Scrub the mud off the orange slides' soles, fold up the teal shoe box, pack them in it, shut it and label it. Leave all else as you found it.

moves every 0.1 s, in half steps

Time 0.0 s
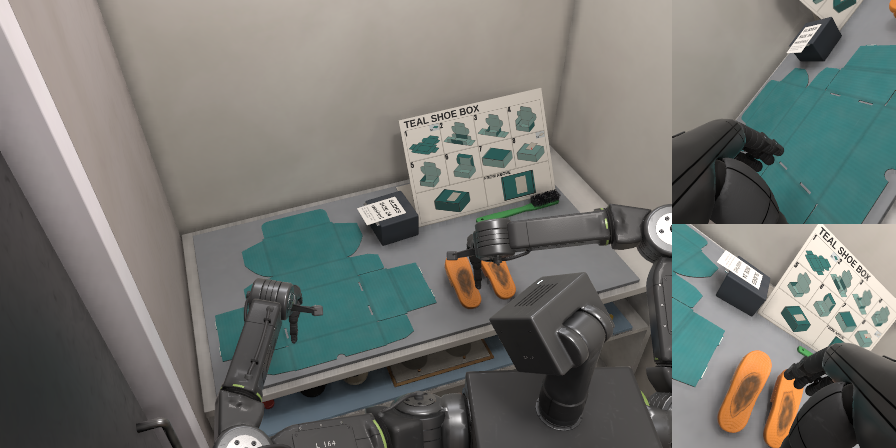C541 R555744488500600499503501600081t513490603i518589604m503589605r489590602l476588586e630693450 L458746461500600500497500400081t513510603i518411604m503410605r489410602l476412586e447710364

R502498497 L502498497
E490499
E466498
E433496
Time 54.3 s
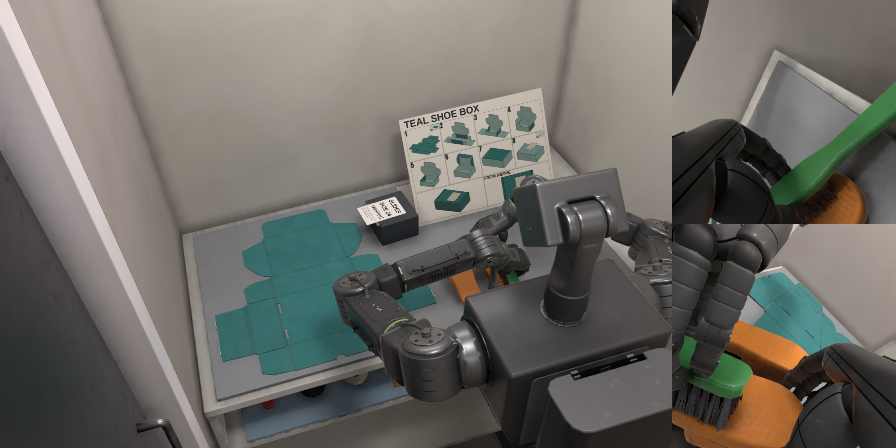C541 R572780534485599496404485475051t512506605i517571605m502569605r489565602l477566592e653741492 L582779511496594535402503478021t510474604i516440605m503440604r489441602l477444591e492740466

L503520458
L496518465
Rt506517499 L486514473
Rt505516499 L479510480
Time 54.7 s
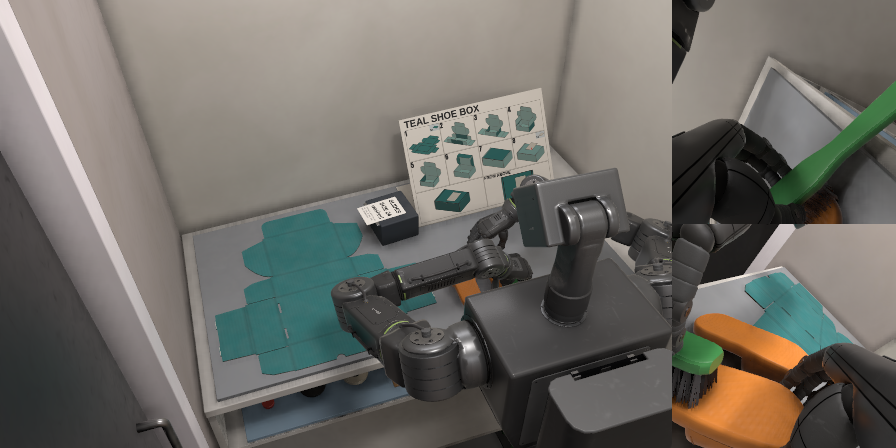C541 R572780534486599496404485475051t512506605i518571605m502569605r489565602l477566592e653741492 L582781506496594535402504479021t511474604i516440605m503440604r489441602l477445591e490742464

L480508488
hold
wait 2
Rt505515499i500490499
hold
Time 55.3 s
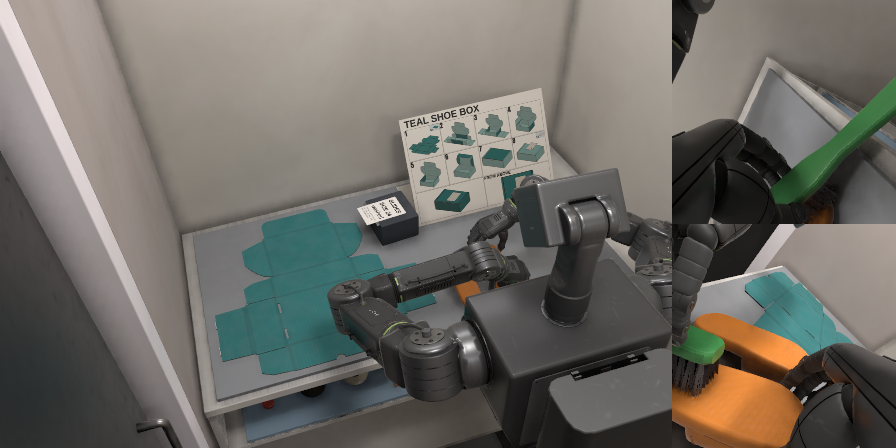C541 R572780534486599496404485475051t512506605i518571605m502569605r489565602l477566592e653741492 L581781505496594535402504479021t511473604i516440605m503440604r490442602l477445591e488742463

L495498495
L493488493
Rm501497500 L494476489
Rt502514499 L496462487
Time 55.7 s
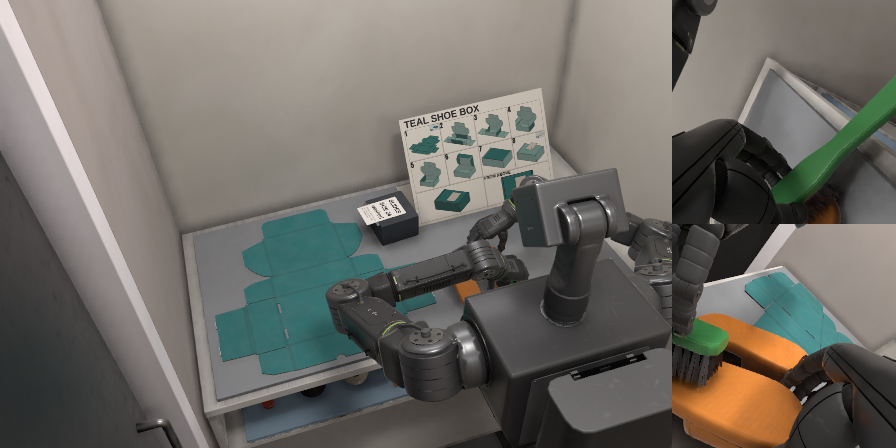C541 R572780534486599496404485475051t516506605i518571605m503569605r489565602l477566592e653741492 L580779504496594534402503478021t512474604i516440605m503441604r490442602l477445591e488742463

Rt499514499m501498500 L493454484498498498500
L484452485497498495500
L472452485494494491500
L460450485491490484500
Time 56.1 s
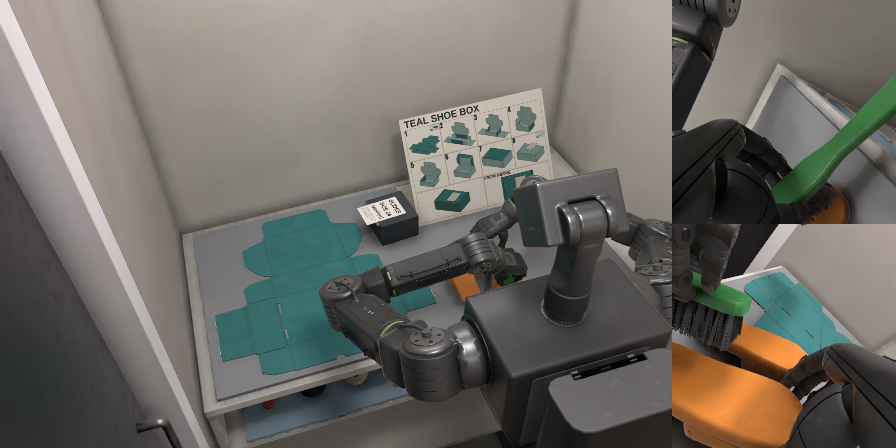C541 R572780533486599496404485475051t514506605i518571605m503569605r489565602l477566592e653741492 L577771502498595532403506476021t512474604i516440605m503441604r490442602l477445591e485739463

L450452483487488479500
Rt499513499 L444454484486488477500
Ri499491500 L446460484486488477500
L454468486487488479500
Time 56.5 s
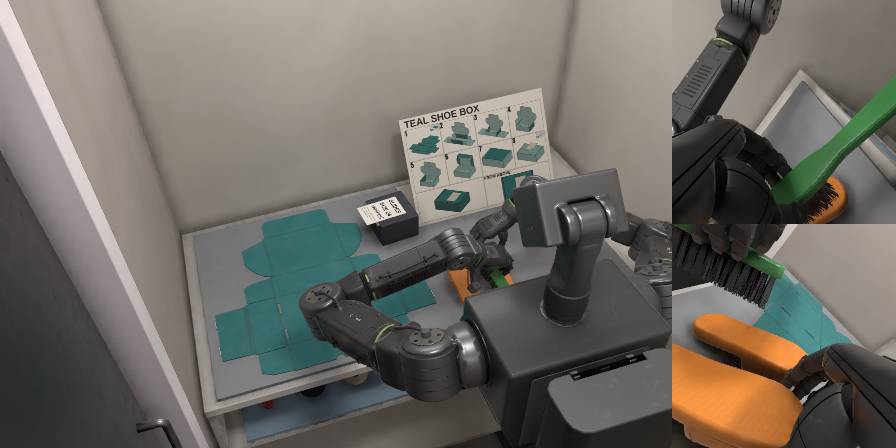C541 R572780533486599496404485475051t513506605i518572605m503569605r489565602l477566592e653741492 L569764499508596525406516469021t512474604i516440605m503441604r490442602l477445591e475737457

L468478488490492486500
Ri500490499
Rt501514499i500489499 L493494495496498497500
hold
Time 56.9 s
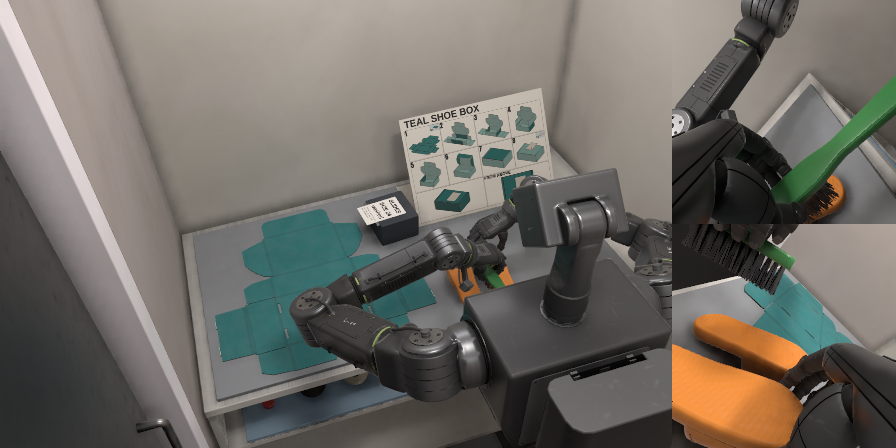C541 R572780533486599496404485475051t513506605i518571605m503569605r489565602l477566592e653741492 L566762498512597522408520465021t512474604i516440605m503441604r490442602l477445591e471737453

hold
Rt500514499
Rt500510500i499492500m500498500
Rt500503500i500497500m500499500 L494498499499498496500
Rt500499500i500501500m500501500r500501500l500501500 L490496500497496493500
Rt500499500i500501500r500502500l500502500 L483494503494494489500
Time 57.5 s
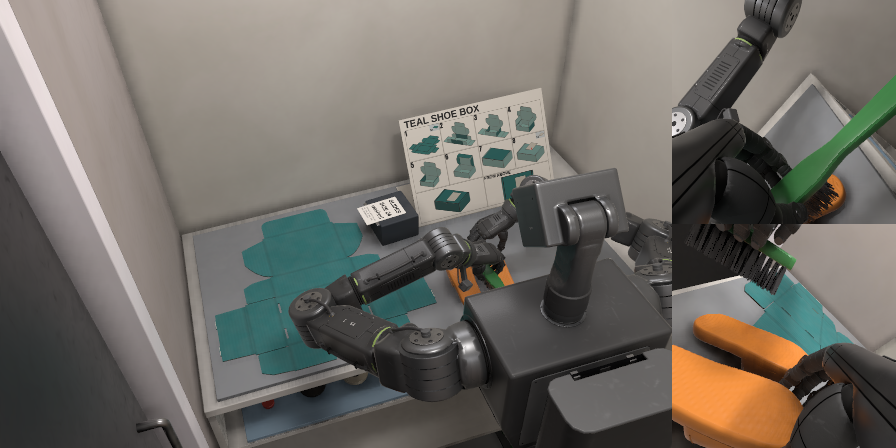C541 R572780533486599496404485475053t513505605i518572605m503570605r489565602l477566592e653741492 L565762498514597521409521464021t512474604i516440605m503441604r490442602l477445591e470737452

Rt500499500i500502500m500502500r500503500l500503500 L479492504492492488500
Rt500498500i500502500m500503500r500503500l500503500 L473490505490492486500
R500496498t500495500i500505500m500507500r500507500l500506500 L469488505491490484500
R500488498t500493500i500507500m500509500r500514500l500511498 L464486506489490482500
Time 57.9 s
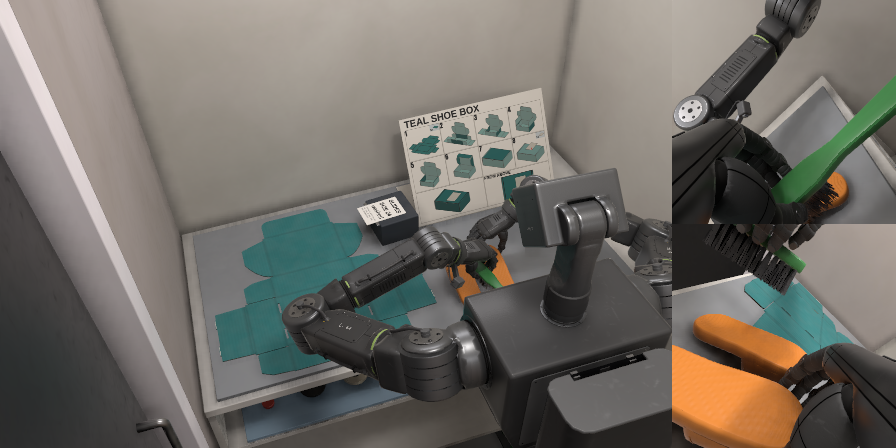C541 R572780533486599496404485475060t513502605i518575605m503574605r489569603l477571592e653741492 L561760499520596517412526459021t512474604i516440605m503441604r490442602l477445591e467737449

R500478498t500495500 L462486506487488479500
R504464501t500498500 L460486507488488478500
R506454503i499501500l500502499 L458486509486486477500
R506450503 L456484508486486477500e472492465
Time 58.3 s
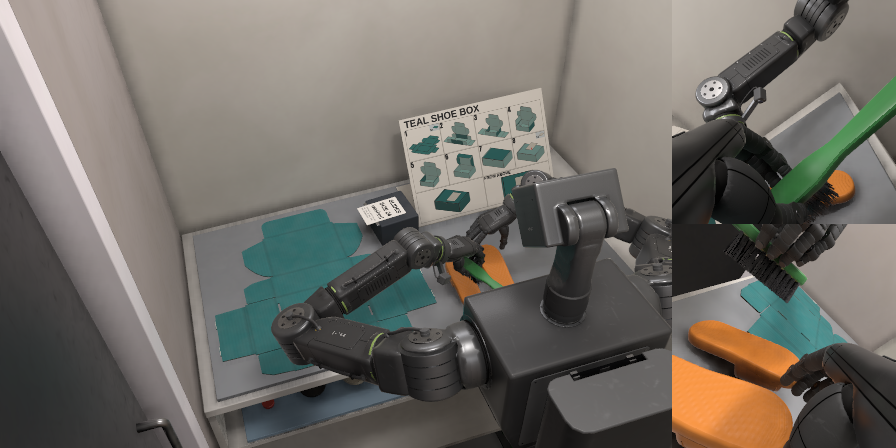C541 R573775534486599496404485475071t513497605i518581605m503580605r489581603l477580590e653739492 L555758500531594512419533451021t512474604i516440605m503441604r490442602l477445591e462737443

R504450503e502474511 L456484508484486475500
R500456502498502500500 L456484508484486475500
R499460504496502501500l500500501e500472512 L456484508484484475500
R497464506493506503500 L456486510484484475500i501522492m500504499r499506498l500499500
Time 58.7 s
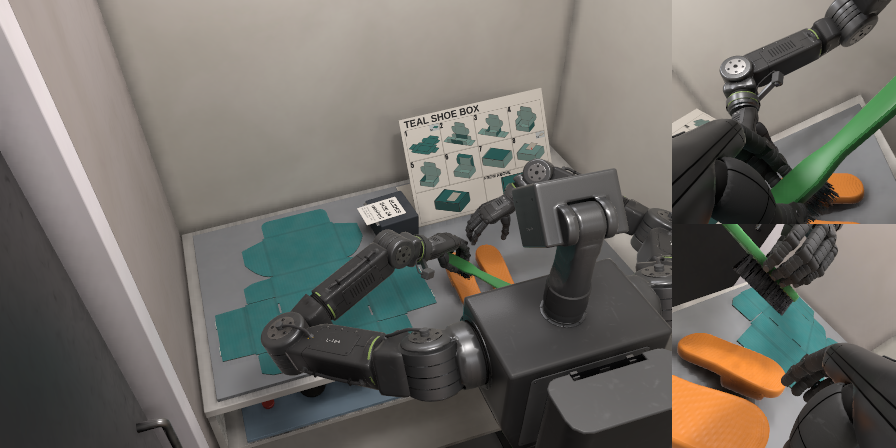C541 R573768535486599495404485476071t513497605i517581605m503580605r489581603l477581589e654735494 L548755502543590506429539441021t512474604i516441605m503441604r490442602l477445591e458736437

R497466508489508506500l500501500e496478509 L457488511484484473500
R494468509484510507500 L459488511483484473500
R494472511482514509500 L461488511483484473500i499520493l500501500
R492474511478516510500 L465490514483484473500
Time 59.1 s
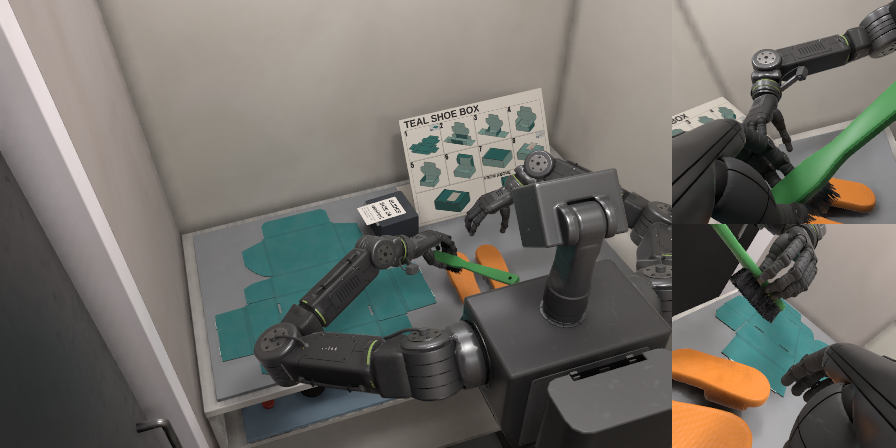C541 R572763536482598488404480482071t513497605i517581605m503580605r489581602l477582589e653732495 L542753504556583503441543431021t512474605i519441605m503441604r488442602l477444591e455737431

R492474513476518512500 L469492515484484473500
R490476512473520514500 L473492517484484475500
R489478514471522515500 L477494516484486475500l499499501
R489478514469522517500 L481496517484486475500
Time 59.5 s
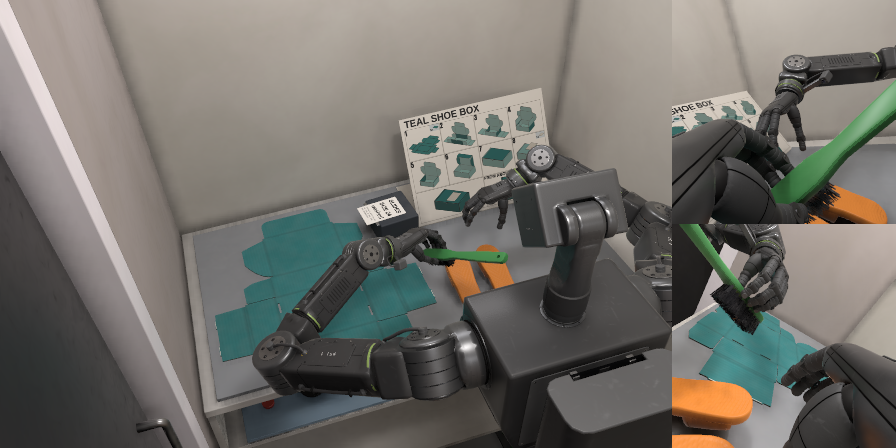C541 R570759538473593476404471497071t513497605i517581605m503580605r489581602l477582589e652733495 L537752507568573501454543423021t512474605i519441605m503441604r488442602l477445591e455739428

R489478514469524517500 L485496516486486475500
R489480514467524516500 L489498518486486477500
R487482514467526516500 L490498521486486477500
R488482512465526516500 L492500523484486477500
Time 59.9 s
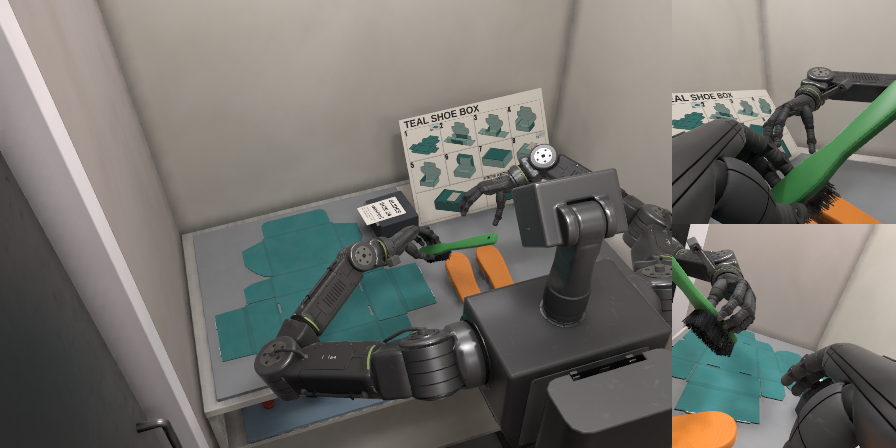C541 R568755541460584464408463516071t513497605i517581605m503580605r489581602l477582589e650735495 L535751510577563500466542416021t512474605i519441605m503441604r488442602l477444592e456742427

R488482512467526516500 L492500525484486475500
R488480510467524516500 L493500527484484475500
R488480508469524517500 L495500530484484473500
R489478506469522517500 L495498530484484473500
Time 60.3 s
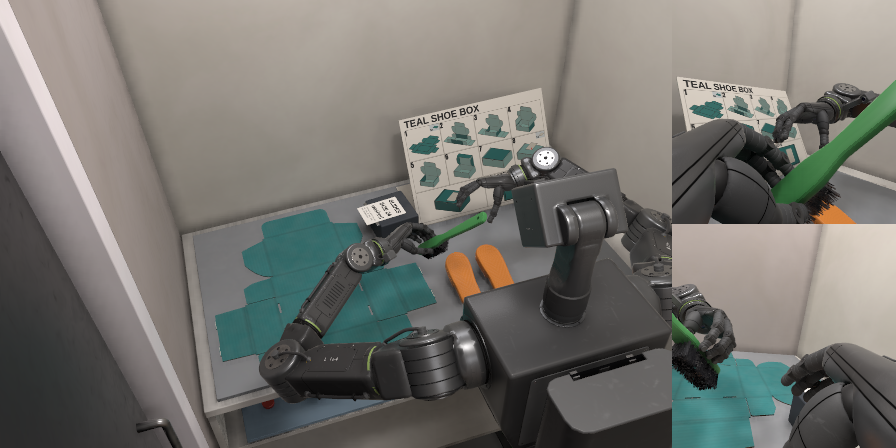C541 R565751543447572455416460536071t513497605i517581605m503580605r489581602l477582589e650737495 L534751515586552502479538410021t512474605i519441605m503441604r488442602l477444592e458745427

R487478504471522515500 L495498530483484473500
R487478502471520515500 L497500530483482473500
R487478502471520513500 L496500532483482473500
R488476500471522513500 L496500532484482473500
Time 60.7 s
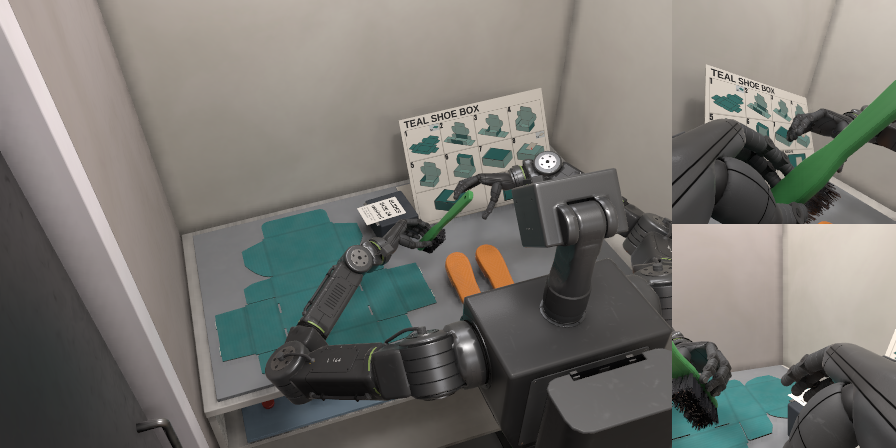C541 R562748543436559451424461553071t513497605i517581605m503580605r489581602l477582589e651739493 L533750521592538506494531405021t512474605i519441605m503441604r488442602l477444592e460748429

R486474500471522515500 L497500530484484473500
R486474500469522515500 L499500530484484473500
R484474497469522517500 L499500530484484475500
R482474497469524517500 L501500531484486475500
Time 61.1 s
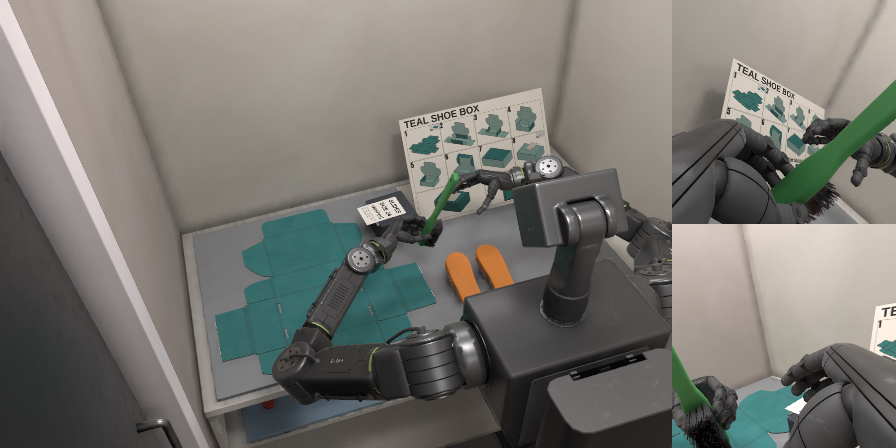C541 R559743544425545451435466568071t513497605i517581605m503580605r489581602l477582589e653741491 L533750526596524512506522403021t512474605i519441605m503441604r488442602l477444592e463751430

R482472497469524517500 L499502528484486477500
R482472497467524516500 L501502527486486477500
R482472497467524516500 L500500524487486479500
R483474495469522515500 L500500522487488479500
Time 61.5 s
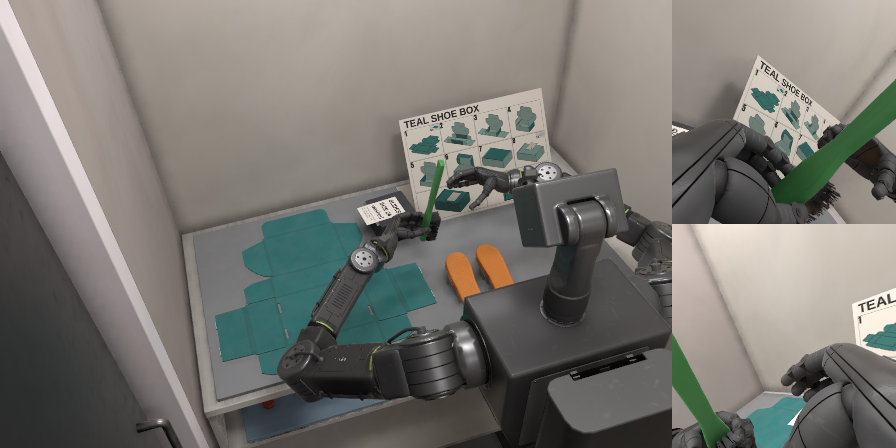C541 R556738544415529455448475582071t513497605i517581605m503580605r489581602l477582589e655742490 L533750532598512518516512402021t512474605i519441605m503441604r488442602l477444592e465752432

R483474495471522515500 L500500520489488482500
R483474495471520515500 L501500518491490484500
R483476493473520514500 L501500516490490486500
R483476493473518514500 L502500513492492488500
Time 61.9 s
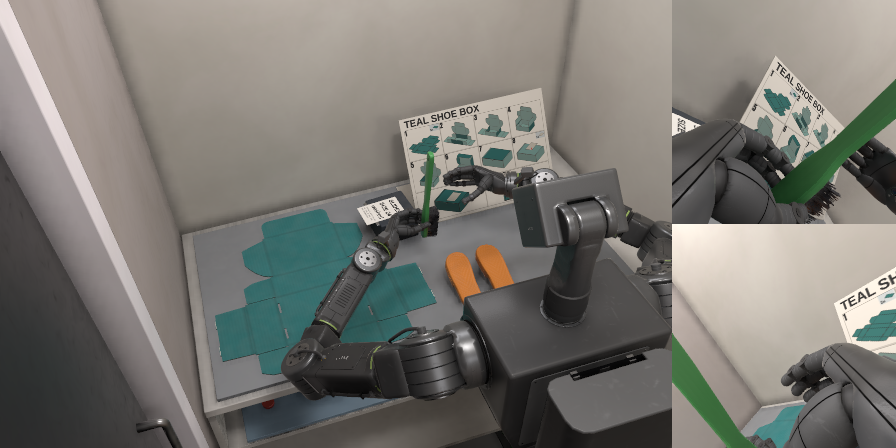C541 R553734544409514462460486591071t513497605i517581605m503580605r489581602l477582589e657741489 L533750535597504523523504403021t512474605i519441605m503441604r488442602l477444592e466753434

R485478495476518512500 L503500509494494491500
R485480495478516510500
R487482496482514509500
R489486496486512508500 L500498500
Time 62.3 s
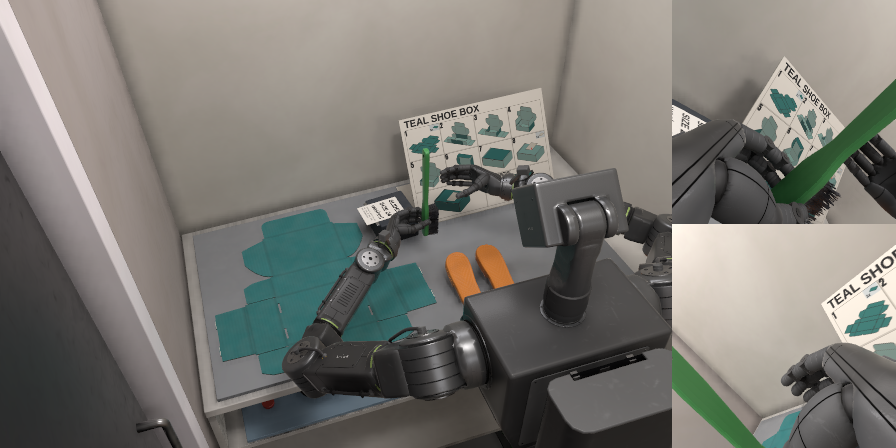C541 R550730544405504470470496595071t513497605i517581605m503580605r489581602l477582589e659736490 L533750537597500525525500403021t512474605i519441605m503441604r488442602l477444592e467753435

R493490495489508506500
R495492495
R499494496496502501500 Li498521493m501504499r502507498l500499500
hold
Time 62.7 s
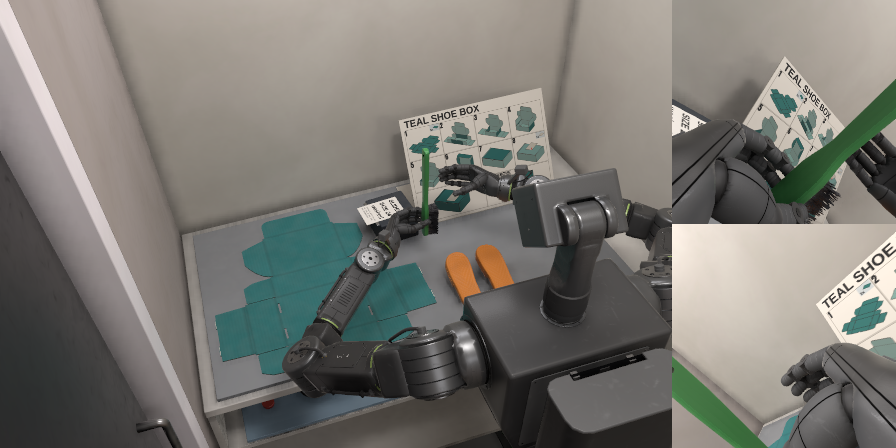C541 R549729543404500473473500596071t513497605i517581605m503580605r489581602l477582589e660733491 L533750537597500525525500403021t512474605i518441605m503441604r489442602l477444592e467753435

R500498498
hold
hold
R485502493498498502500t500505500i500494500m500494500r500495500l500496502
R470504489496496501500t500511500i500489500m500488500r500490500l500490503
